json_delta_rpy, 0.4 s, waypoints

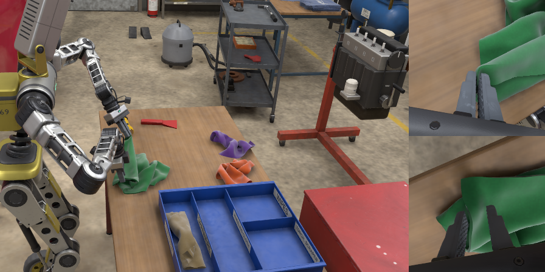R 345 -128 48, 20 14 -97, 11 98 16, 26. L 390 134 91, 45 -35 -82, -62 -79 0, 5. Base. Camera 224 -1705 1130, 24 84 -49, 97 -23 7

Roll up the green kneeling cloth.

{"right": {"position": {"x": 0.2, "y": 0.4, "z": 32.0}, "grip": 0.26}, "left": {"position": {"x": -0.1, "y": -0.2, "z": -0.1}, "grip": 0.06}, "base": {"forward": -0.1, "left": 0.0, "turn_left": 0.0}}
